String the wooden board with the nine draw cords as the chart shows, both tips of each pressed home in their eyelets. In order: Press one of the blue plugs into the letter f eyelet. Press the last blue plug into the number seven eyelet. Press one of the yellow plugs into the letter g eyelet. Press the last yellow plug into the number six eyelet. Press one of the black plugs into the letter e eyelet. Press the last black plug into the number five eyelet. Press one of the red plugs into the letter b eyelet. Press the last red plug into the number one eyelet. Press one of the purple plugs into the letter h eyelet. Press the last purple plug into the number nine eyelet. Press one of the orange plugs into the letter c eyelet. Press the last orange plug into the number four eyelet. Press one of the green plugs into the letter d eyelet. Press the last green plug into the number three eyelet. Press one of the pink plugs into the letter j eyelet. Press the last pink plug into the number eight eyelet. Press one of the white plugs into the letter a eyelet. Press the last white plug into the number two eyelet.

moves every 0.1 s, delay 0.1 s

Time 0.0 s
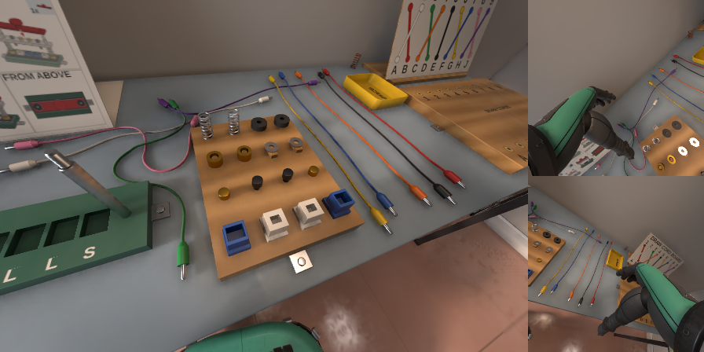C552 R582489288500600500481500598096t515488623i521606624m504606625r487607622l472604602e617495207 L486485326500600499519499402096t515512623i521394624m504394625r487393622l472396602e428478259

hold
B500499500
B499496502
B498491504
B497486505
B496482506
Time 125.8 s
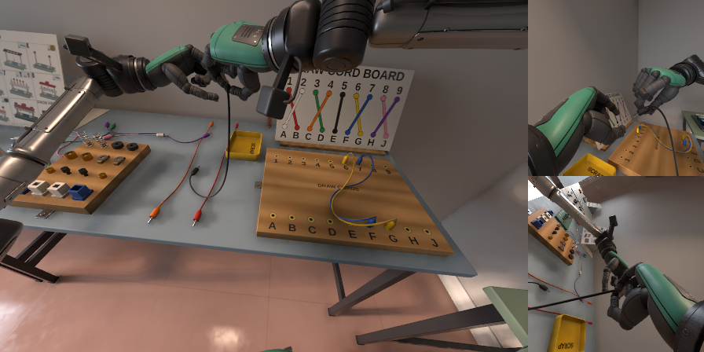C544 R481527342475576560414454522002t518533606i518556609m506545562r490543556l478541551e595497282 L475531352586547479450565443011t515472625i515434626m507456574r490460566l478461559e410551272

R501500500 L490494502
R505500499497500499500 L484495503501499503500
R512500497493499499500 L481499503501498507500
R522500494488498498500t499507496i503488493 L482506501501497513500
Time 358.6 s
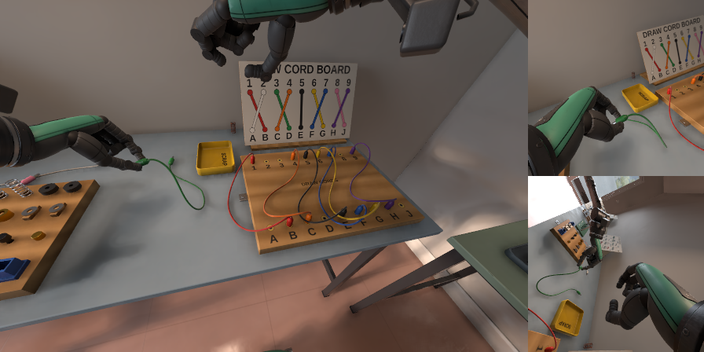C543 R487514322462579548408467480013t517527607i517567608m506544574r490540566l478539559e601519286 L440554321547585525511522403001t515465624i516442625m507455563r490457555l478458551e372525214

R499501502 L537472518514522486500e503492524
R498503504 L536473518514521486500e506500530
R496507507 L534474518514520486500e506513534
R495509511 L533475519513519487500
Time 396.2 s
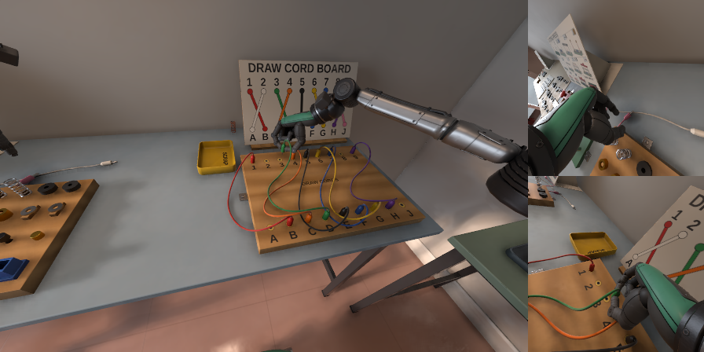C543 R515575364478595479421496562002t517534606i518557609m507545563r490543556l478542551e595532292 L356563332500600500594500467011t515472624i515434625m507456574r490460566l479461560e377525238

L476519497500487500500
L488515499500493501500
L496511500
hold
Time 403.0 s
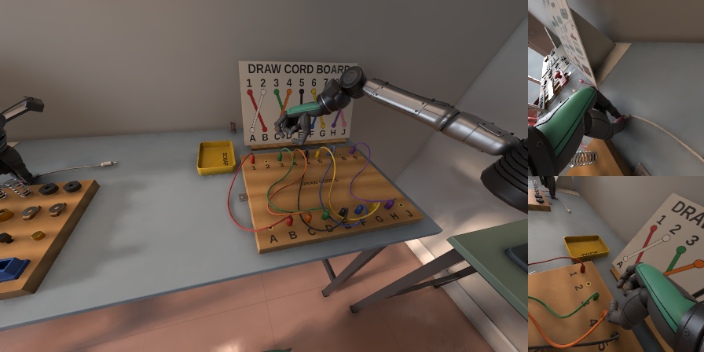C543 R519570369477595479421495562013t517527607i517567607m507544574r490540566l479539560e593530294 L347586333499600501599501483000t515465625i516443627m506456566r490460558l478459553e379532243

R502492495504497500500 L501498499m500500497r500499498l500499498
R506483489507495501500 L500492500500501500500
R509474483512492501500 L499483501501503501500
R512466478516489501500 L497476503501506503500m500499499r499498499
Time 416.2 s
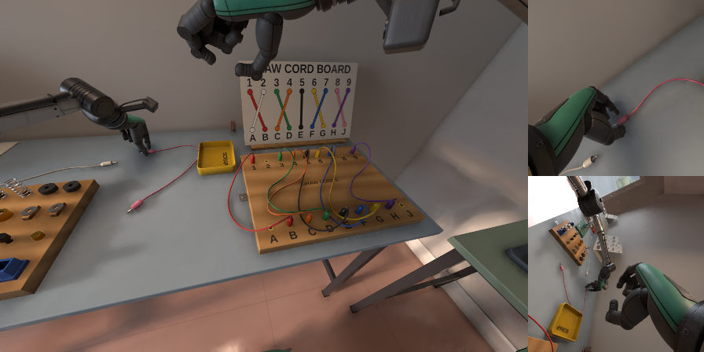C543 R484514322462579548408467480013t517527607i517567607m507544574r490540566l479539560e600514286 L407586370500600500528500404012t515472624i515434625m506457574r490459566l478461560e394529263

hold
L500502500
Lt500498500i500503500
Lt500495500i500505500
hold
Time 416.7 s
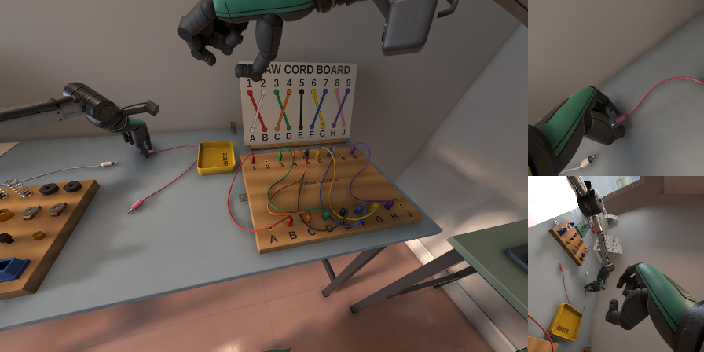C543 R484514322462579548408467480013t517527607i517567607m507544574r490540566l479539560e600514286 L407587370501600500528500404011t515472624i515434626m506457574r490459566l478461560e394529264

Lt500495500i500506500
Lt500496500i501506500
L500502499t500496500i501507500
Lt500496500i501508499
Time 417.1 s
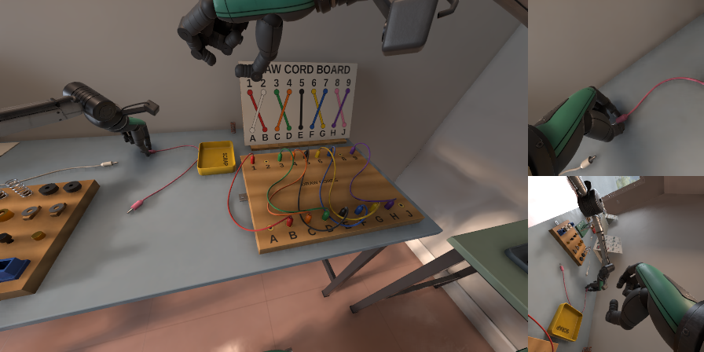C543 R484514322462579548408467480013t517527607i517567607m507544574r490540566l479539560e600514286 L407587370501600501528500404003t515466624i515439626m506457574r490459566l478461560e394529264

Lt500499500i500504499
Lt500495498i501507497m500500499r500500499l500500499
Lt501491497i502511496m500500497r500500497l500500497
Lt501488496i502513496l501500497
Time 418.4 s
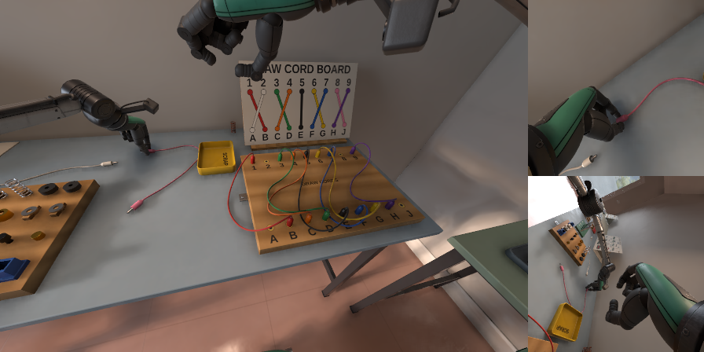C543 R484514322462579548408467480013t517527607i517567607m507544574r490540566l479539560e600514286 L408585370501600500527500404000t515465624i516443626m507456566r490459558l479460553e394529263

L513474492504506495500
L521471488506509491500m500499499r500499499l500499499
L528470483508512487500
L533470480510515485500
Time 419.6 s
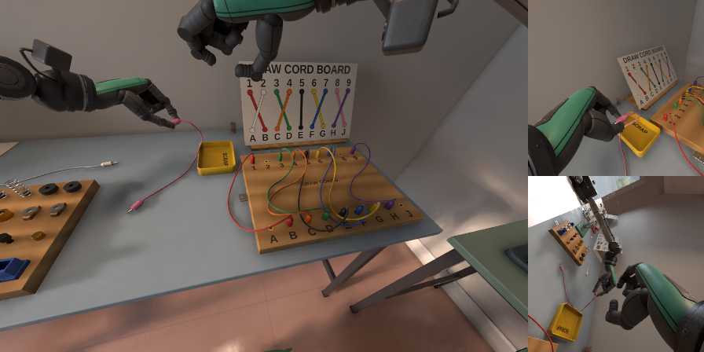C543 R484514322462579548408467480013t517527607i517567607m507544574r490540566l479539560e600514286 L447548349560578519481537409001t515465624i516443626m507455563r490458556l478458551e379532243

R496507509 L536471482510516484500
R494511513 L536472482510516483500
R492515517 L533475483510515484500
R491516518 L529478486509513486500e509520511
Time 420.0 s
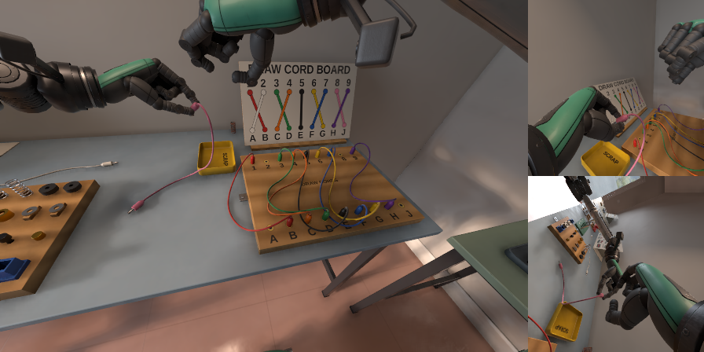C543 R482518326462579548408467480013t517527607i517567607m507544574r490540566l479539560e598516288 L464535341580559513472555422001t515465624i516443626m507455563r490458556l478458551e380540244

R492512515 L521483490506510490500e509514510
R494508510 L514489493504507493500
R497504505 L507494496
hold
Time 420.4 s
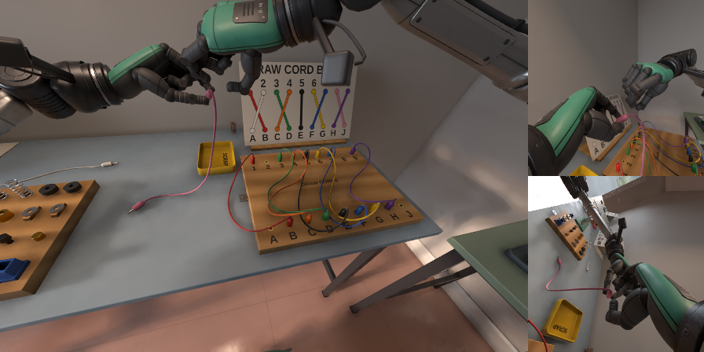C543 R479523332462579547408467480013t517527607i517567607m507544574r490540566l479539560e595518291 L472528337588547507470566431001t515465624i516443626m507455563r490458556l478458551e384547248

hold
R500500500
hold
hold
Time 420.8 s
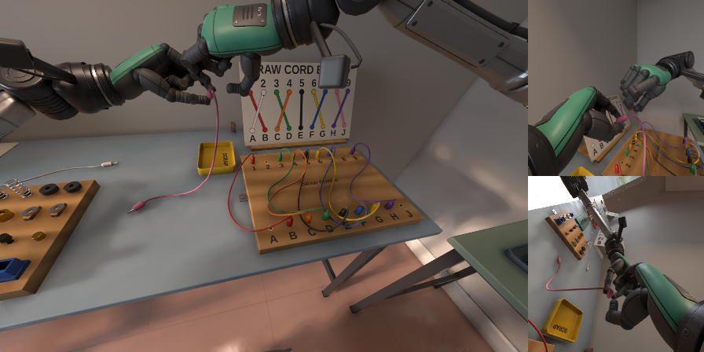C543 R479523333461579548408467480013t517527607i517567607m507544574r490540566l479539560e595518291 L472528337588547506470566431001t515465624i516443626m507455563r490458556l478458551e384548249

hold
hold
hold
hold
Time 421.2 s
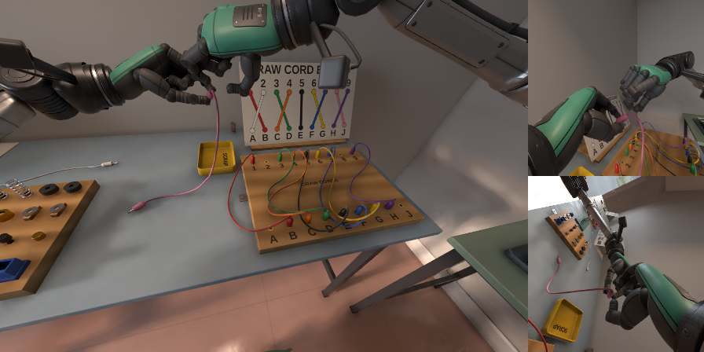C543 R479523333461579548408467480013t517527607i517567607m507544574r490540566l479539560e595518291 L472528337588547506470566431001t515465624i516443626m507455563r490458556l478458551e384548249

hold
L500499499
hold
hold
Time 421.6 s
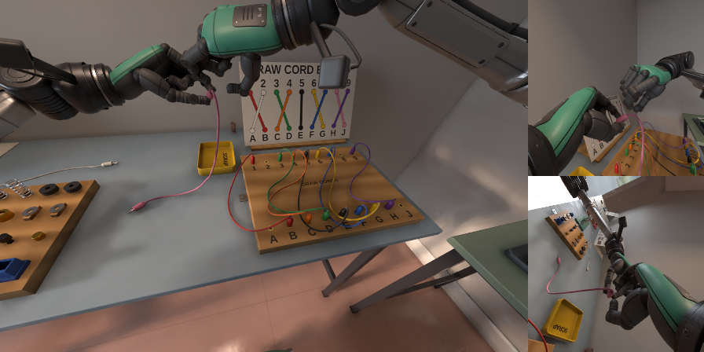C543 R479523333461579548408467480013t517527607i517567607m507544574r490540566l479539560e595518291 L472528337588547506470566431001t515465624i516443626m507455563r490458556l478458551e384548249

R497501501500501500500
R494504503501502501500
R491506505501503502500
R490508506500504503500
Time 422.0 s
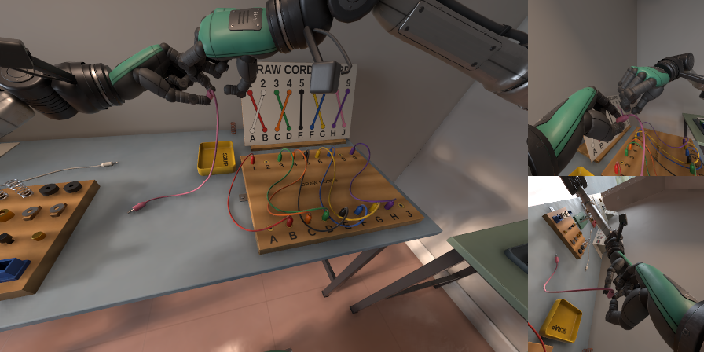C543 R477524334462578549408466482013t517527607i517567607m507544574r490540566l479539560e594518292 L472528337588547506470566431001t515465624i516443626m507455563r490458556l478458551e384548249

R492508506498506506500
R495506505497507508500
R497504503497506508500e505500497
R498503502498505506500
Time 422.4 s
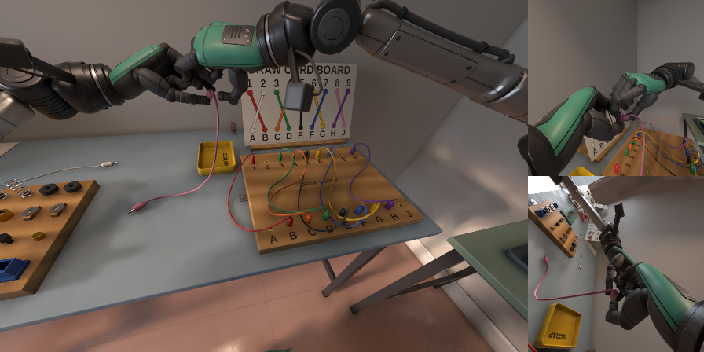C543 R474527336459577550410458491013t517527607i517567607m507544574r490540566l479539560e593519292 L472528337588547506470566431001t515465624i516443626m507455563r490458556l478458551e384548248

R499501501
hold
hold
Rt500503500i500498501
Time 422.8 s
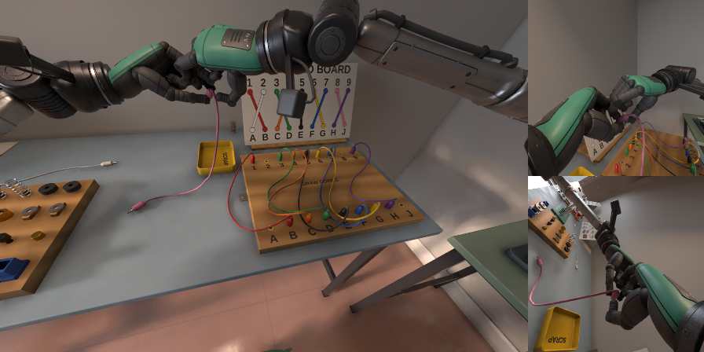C543 R473527337458576550411454494013t517527607i517567607m507544574r490540566l479539560e594518292 L472528337588547506470566431001t515465624i516443626m507455563r490458556l478458551e384548248

Rt500505500i500495501 Li502510497r499499499
Ri501495500
Ri501494500
Ri501494500
Rt500497500i501495500
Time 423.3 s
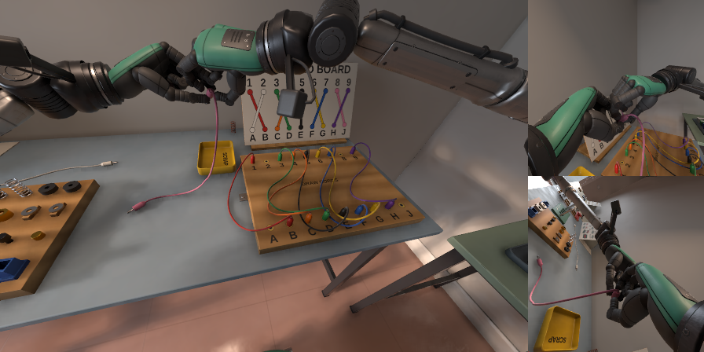C543 R473527336458576550411454494006t517531607i518561608m507544574r490540566l479539560e594518292 L472528337588547506470566431001t515464624i516442626m507455563r490457556l478458551e384548248

Ri501494500
Ri500494499
Rt500500499i500499499
Rt500504498i500497497r500500499l500500499
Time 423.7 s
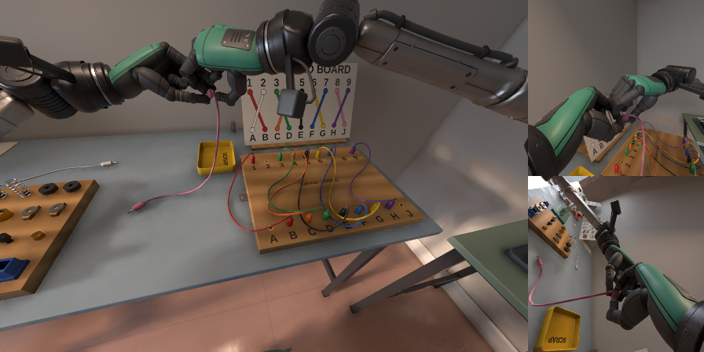C543 R473527336458576550411454494006t517529607i519555609m507544574r490540566l479539560e594518292 L472528337588547506470566431001t515464624i516442626m507455563r490457556l478458551e384548249

Rt501508497i502494496m500500497r500500497l500500497
Rt501510497i502491495
Rt501507497m500500497r500500497l501500497
Rt500508497i501489494m500500497r500500497 Lt502490497i501510497
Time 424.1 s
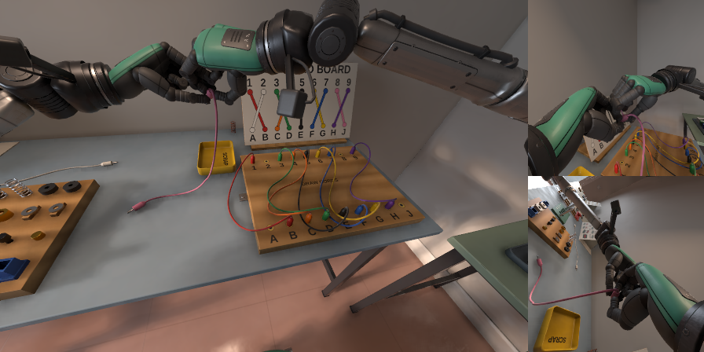C543 R473527337458575550411454494002t518533606i520556608m507544571r491540563l479539557e594518292 L472528337588547506470566431001t515464624i516442626m507455563r490457556l478458551e384548248

Rm500500497l501501498
Rm500500497r500500497l500500498 Lt503490497
hold
Rt501507496m500500497r499501497l500500498
hold
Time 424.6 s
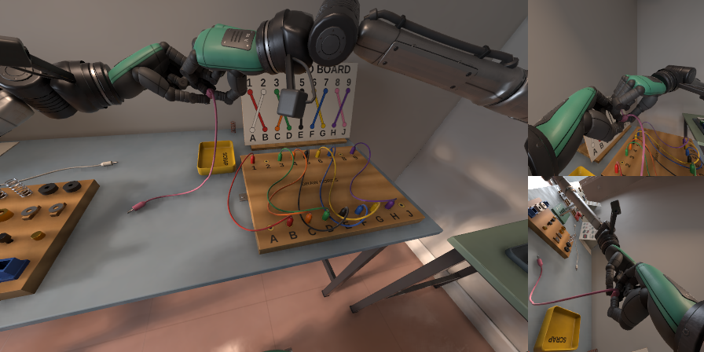C543 R473527337458576550411454494002t518533607i518556609m507544567r491540559l479540554e594518292 L472528337588547506470566431001t515464624i516442626m507455563r490457556l478458551e384548248

Rm500500497l500501498 Lt502494498i501506498
Lt500499500i500501500
Rt500507496m500501498r500501499l500501499 Lt500501500i500499500
Lt500501500i500498500
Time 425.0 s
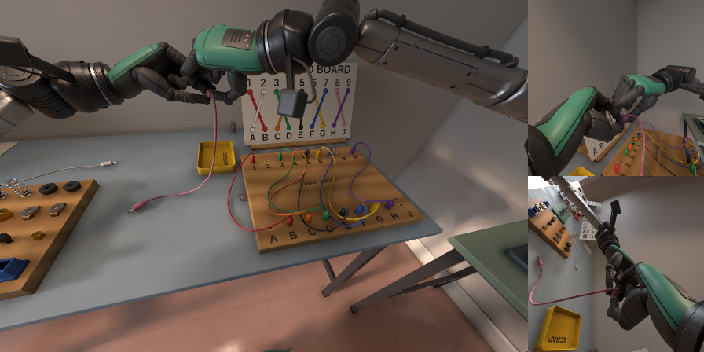C543 R473527337458576550411454494002t518533607i518556609m507544564r490541557l479541552e594518292 L472528337588547506470566431002t515465624i516442626m507455563r490457556l478458551e384548248

Lt501502500i500498500
Rr500501499l500501499 Lt501502500i500497500
Lt501507500i499493500m500501503r500501502l500501501
Lt500506500i499494499m500500504r500502506l501502505
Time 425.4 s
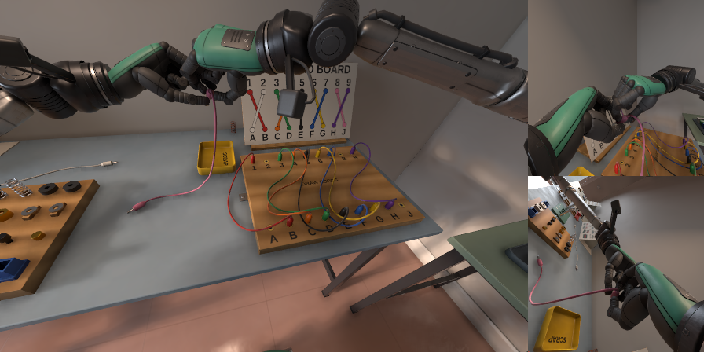C543 R473528337458576550411454494002t518533607i518556609m507545563r490542556l478542551e594518292 L472528337588547506470566431006t515468624i516438626m507455563r490457556l478458551e384548248

Lt500503500i499497499m500502505r500501504l500501503
Lm500501506r501503504l501501505
Lm500500505r501502504l501501504
Lm499499504
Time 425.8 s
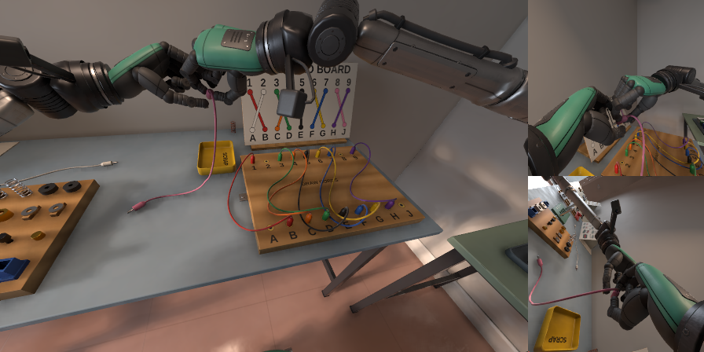C543 R473528337458576550411454494002t518533607i518556609m507545563r490542556l478542551e594518292 L472528337588547506470566431012t515473624i515434625m507457570r490460562l478460556e384548248

L500500500m499500502r500500502l500500502
L500501501m500500502r499499501
L499503504r499499501l500500501
L496507509r500499501
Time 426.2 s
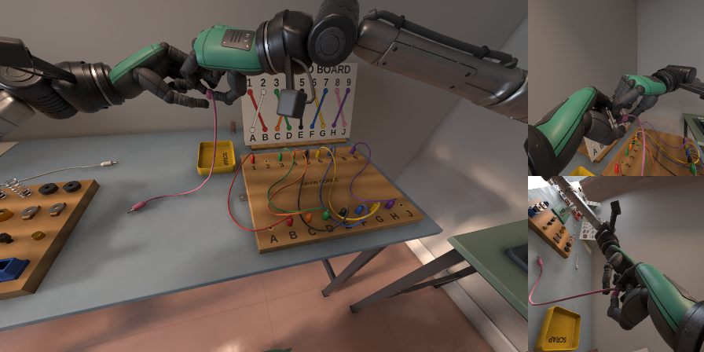C543 R473528337458576550411454494002t518533607i518556609m507545563r490542556l478542551e594518292 L472528337588547506470566431012t515473624i515434625m506457573r490460565l479461559e384548249

L492509513
L487509516r500500501
L485506514e507509506
L485502509
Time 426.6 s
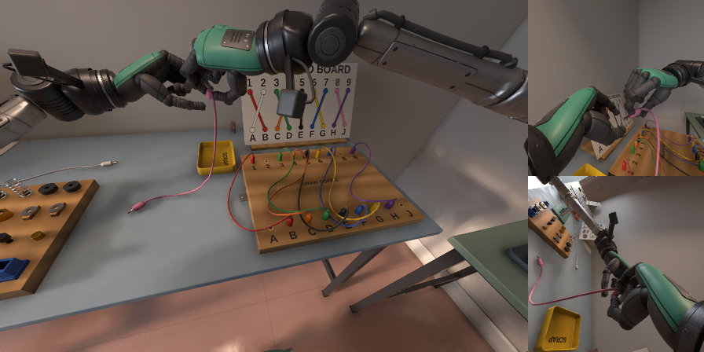C543 R473528337458576550411454495002t518533607i518556609m507545563r490542556l478542551e594518292 L468532343588547506470566431012t515473624i515434625m507457574r490460566l479461560e386550251

L489499504
L494498501
hold
hold
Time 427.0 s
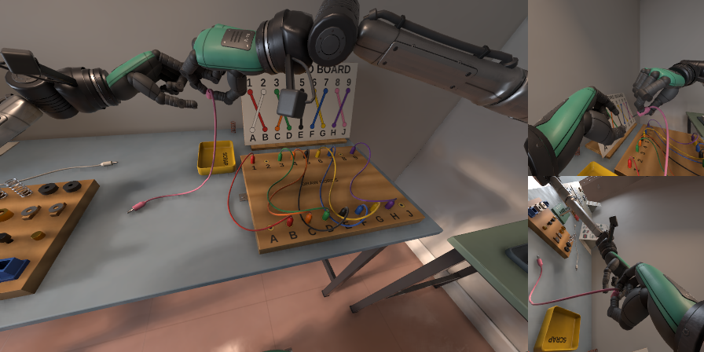C543 R473527337458576550411454494002t518533607i518556609m507545563r490542556l478542551e594518292 L464532345588547506470566431012t515473624i515434625m507457574r490460566l479461560e387552252

L495497499
R501500500499500500500 L490494499
R503500501497500499500 L484494497499498501500
R506501503494499497500 L480496494497495503500
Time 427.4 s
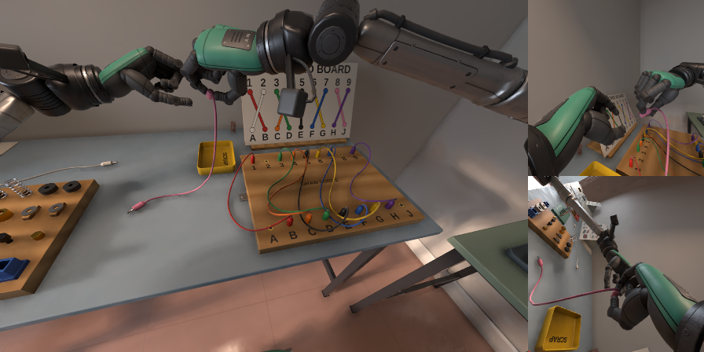C543 R473528337458576549411454495002t518533607i518556609m507545563r490542556l478542551e594518292 L461530345588547507470566431012t515473624i515434625m507457574r490460566l479461560e387551251

R511501507490498494500 L479500490494491506500
R517501510485498492500 L481506487491487509500
R521502511481498490500t499507496i502488492r500501500 L484513486489484512500
R523502512479497489500 L487518484488482513500
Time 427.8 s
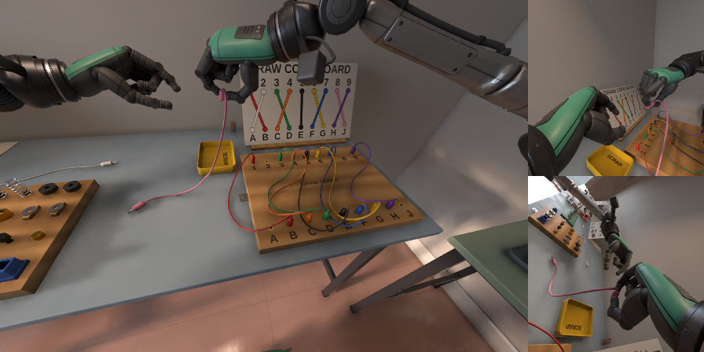C543 R480529340465587533407463500002t518533607i519556609m507545563r490542556l478542551e593519293 L452532341581557515476555420012t515473624i515434625m507457574r490460566l479461560e380545242

R523503513479497489500 L488520483487481514500
R523503514479497488500 L487520484487480514500
R523504515478497488500e476492510 L487520485487480514500
R522504514478497488500t503506496i496490493e472489510 L487520485487480513500
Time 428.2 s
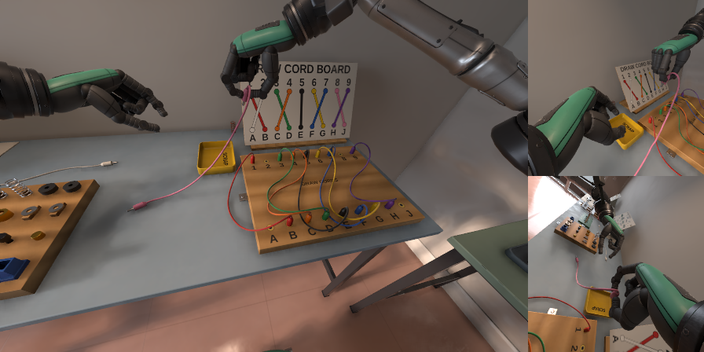C543 R490531344480598502402480505001t516534606i525555609m507545563r490543556l478542551e586518296 L446542334561576523492534406012t515473624i515434625m507457574r490460566l479461560e374534229

R521504513481497489500 L488519485487480513500
R518503511483498490500 L488520486487480514500
R513503508487499492500 L488521486487480514500
R508502505492499494500 L488520486487480514500
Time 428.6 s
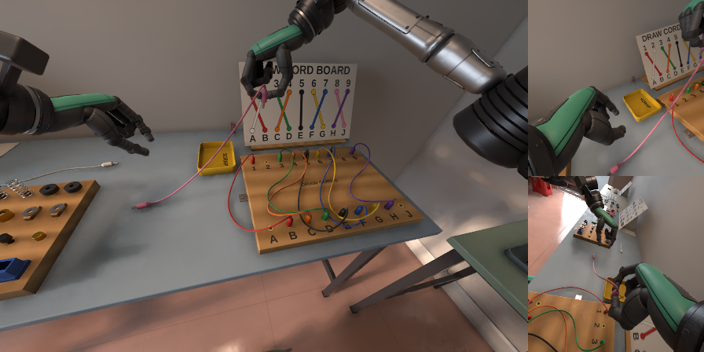C543 R499533349495596474400496504001t517534606i523556609m507545563r490543556l478542551e574515301 L439552327538590522516517403012t515473624i515434625m507457574r490460566l479461560e373531226

R505500502t503505497i498490493 L488521486487480514500
L489521487487481514500e507495523
L490521487487482513500e508494524
L490522488488483512500
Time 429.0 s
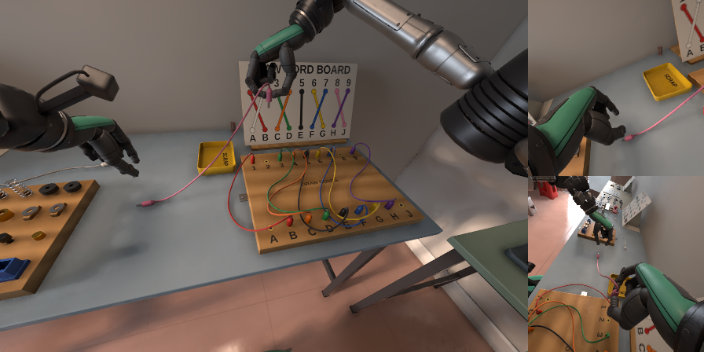C543 R501533350499595469400500503002t519534607i521556609m507545563r490543556l478542551e570514302 L433561321515598512542505409012t515473624i515434625m507457574r490460566l479461560e375529232

L492521491490487510500
L495520494493491507500
L498516497496495504500
Rt501506497i500489493 L500510499
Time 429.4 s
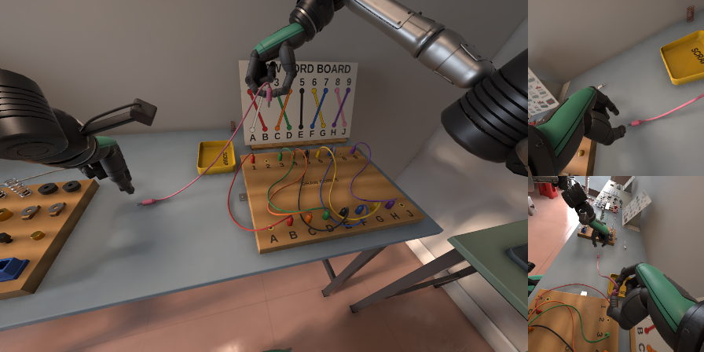C543 R501533349499595470400500504002t519533607i521556609m507545563r490543556l478542551e570514301 L429570317501600502557501418012t515473624i515434625m507457574r490460566l479461560e377529240

Rt501507496 L501505499499500500500
Ri498488491 L500502499499500500500
Ri494489491 L500500500
R500500500t502504498i496491494
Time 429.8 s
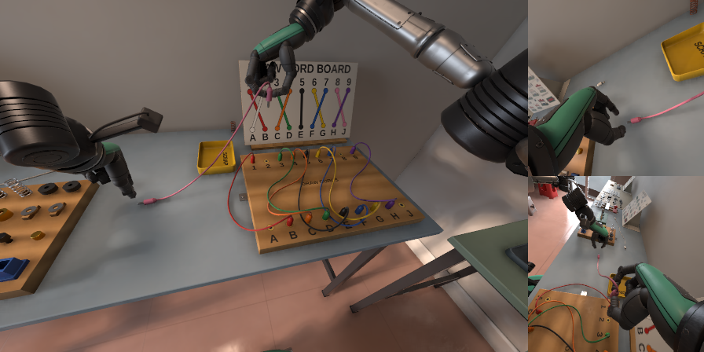C543 R501533349499595470400500504002t519533607i521556609m507545563r490543556l478542551e570514301 L429572317500600500558500418012t515473624i515434625m507457574r490460566l479461560e378529241

Ri500491495
hold
Rt500505497
hold
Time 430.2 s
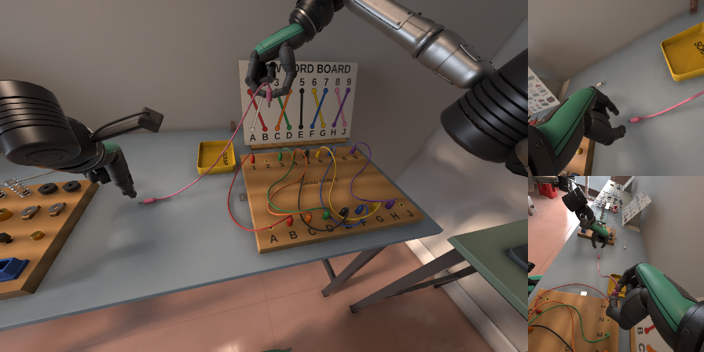C543 R501533350499595470400500504002t520533607i518556609m507545563r490543556l478542551e570514301 L429572317500600500558500418012t515473624i515434625m507457574r490460566l479461560e378529241

hold
Ri502491494
hold
Rt499506496i502490494
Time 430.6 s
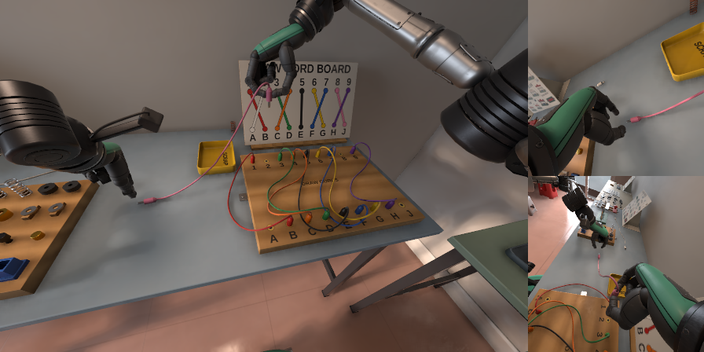C543 R501533350499595470400500504002t520533607i518556609m507545563r490543556l478542551e570514301 L429572317500600500558500418012t515473624i515434625m507457574r490460566l479461560e378529241

hold
hold
hold
Rt499507496
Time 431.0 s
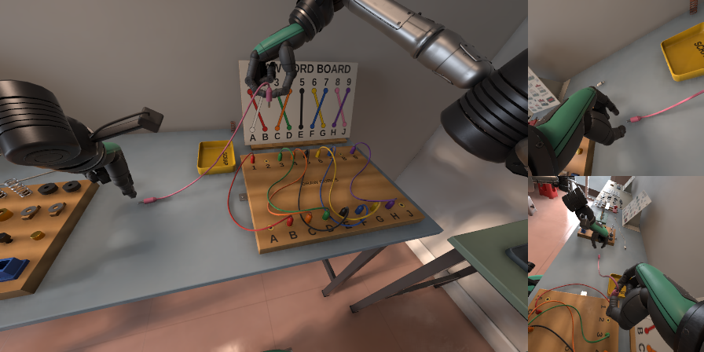C543 R501533350499595470400500504002t520533607i518556609m507545563r490543556l478542551e570514301 L429572317500600500558500418012t515473624i515434625m507457574r490460566l479461560e378529241

hold
hold
hold
hold
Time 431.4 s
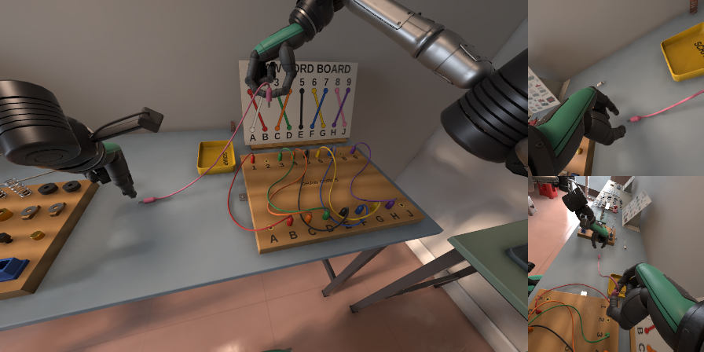C543 R501533350499595470400500504002t519533607i518556609m507545563r490543556l478542551e570514301 L429572317500600500558500418012t515473624i515434625m507457574r490460566l479461560e378529241

hold
hold
hold
hold
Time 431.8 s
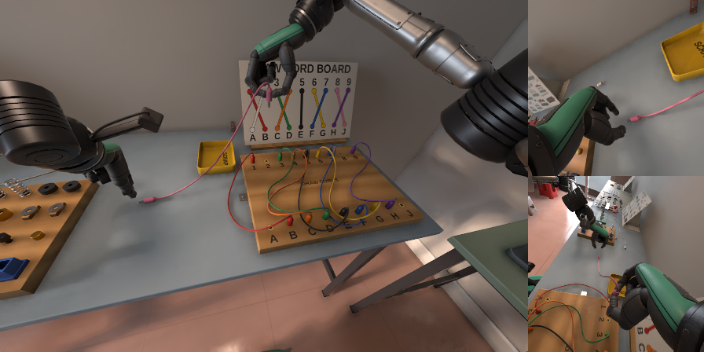C543 R501533350499595470400500504002t519533607i518556609m507545563r490543556l478542551e570514301 L429572317500600500558500418012t515473624i515434625m507457574r490460566l479461560e378529241

hold
hold
hold
hold
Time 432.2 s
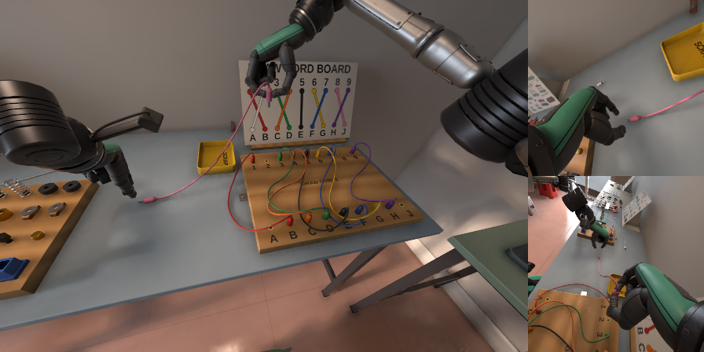C543 R501533350499595470400500504002t519533607i518556609m507545563r490543556l478542551e570514301 L429572317500600500558500418012t515473624i515434625m507457574r490460566l479461560e378529241

hold
hold
L500506502500505500500
Rt498507496 L501514505500510500500
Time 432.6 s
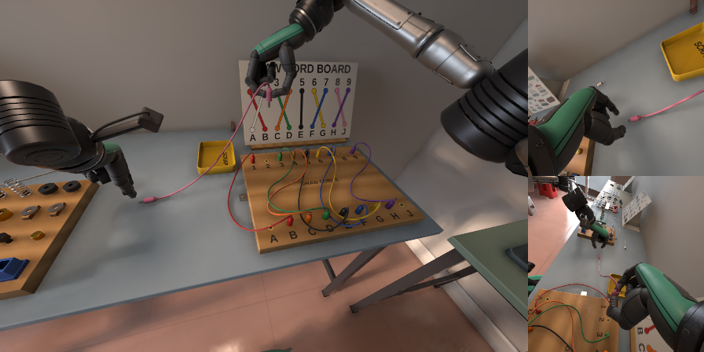C543 R501533350499595470400500504002t519533607i518556609m507545563r490543556l478542551e570514301 L429572317500600500557500418012t515473624i515434625m507457574r490460566l479461560e378529241

L501522507500514500500
L502526508500516500500
L501524506501512500500
Ri502489493 L500518503501506500500
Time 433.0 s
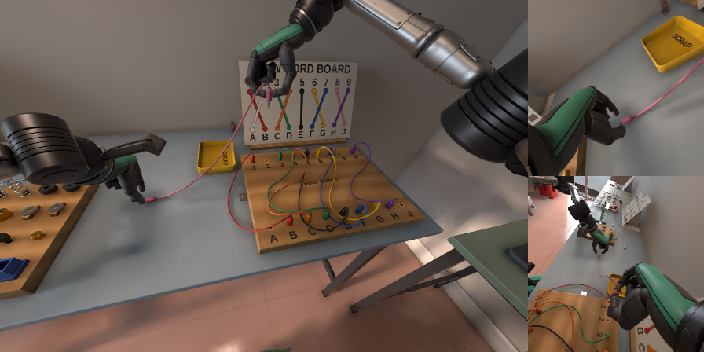C543 R501533350499595470400500504002t518533607i518556609m507545563r490543556l478542551e570514301 L430582320500600499539499408012t515473624i515434625m507457574r490460566l479461560e377533238

L500512501e499500498
L500508500500501500500
hold
hold
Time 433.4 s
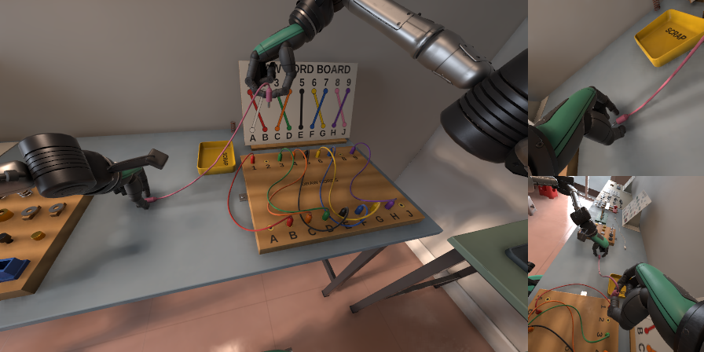C543 R501533350499595470400500504002t518533607i518556609m507545563r490543556l478542551e570514302 L430587321500600500535500406012t515472624i515434625m507457574r490460566l479461560e377534238

hold
Lt500496500i501505500
hold
Lt500495500i500505500
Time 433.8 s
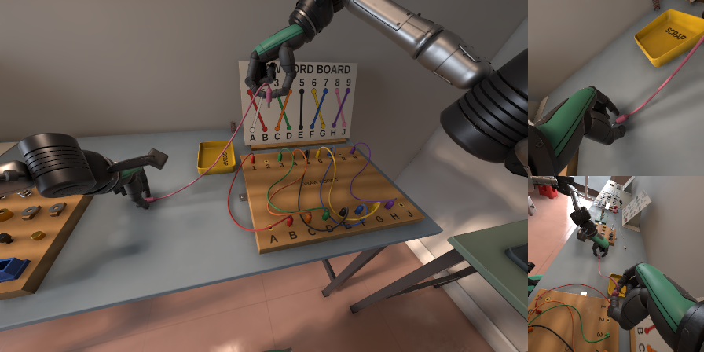C543 R501533350499595470400500504002t518533607i518556609m507545563r490543556l478542551e570514302 L430587321500600500535500406009t515471624i515436625m507457574r490460566l479461560e377534238

Lt500495500i500505500
Lt500495500i500505500
Lt500495500i501505500
Lt500498500i500501500
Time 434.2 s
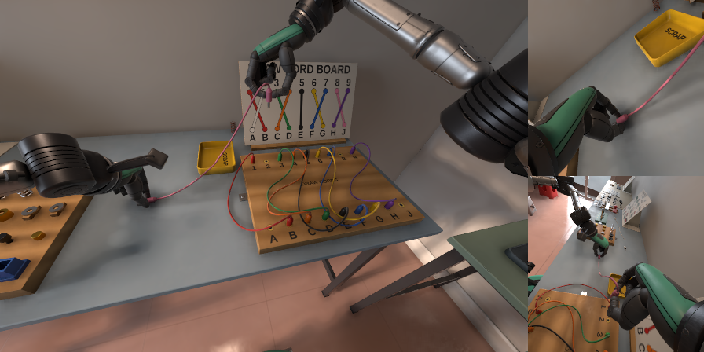C543 R501533350499595470400500504002t518533607i518556609m507545563r490543556l478542551e570514302 L430586321500600500535500406003t515467625i516442626m507457574r490460566l479461560e377534238

Lt500494498i501505498r500500499
Lt501490497i502509497m500500497r500500497l500500497
Lt501487496i502511496l501500497
Lt501488496m500500497r500500497
